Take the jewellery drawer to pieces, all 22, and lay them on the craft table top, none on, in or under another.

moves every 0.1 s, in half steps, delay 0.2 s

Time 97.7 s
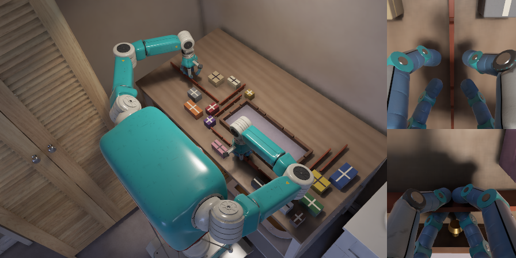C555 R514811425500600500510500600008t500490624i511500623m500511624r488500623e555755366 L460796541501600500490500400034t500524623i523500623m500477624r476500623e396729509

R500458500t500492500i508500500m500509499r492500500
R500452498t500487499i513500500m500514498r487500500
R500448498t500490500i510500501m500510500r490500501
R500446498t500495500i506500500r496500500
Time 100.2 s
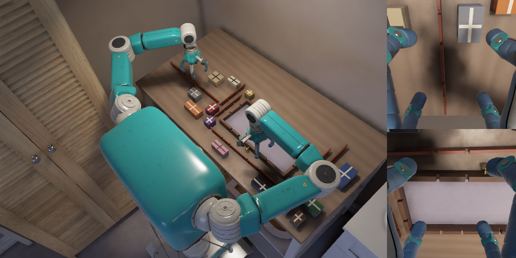C555 R528774415500600500510500600090t500448623i551500623m500551623r449500623e568730355 L466774525501600500490500400090t500552624i552500623m500448623r448500623e395720509

hold
hold
hold
hold
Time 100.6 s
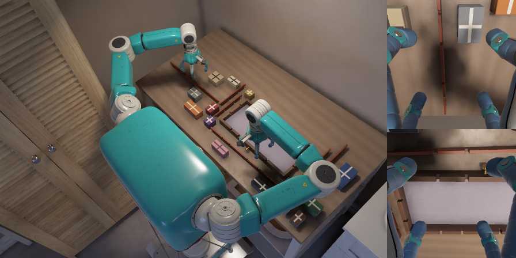C555 R528774415500600500510500600090t500448623i551500623m500551623r449500623e568730355 L466774525501600500490500400090t500552624i552500623m500448623r448500623e395720509

done
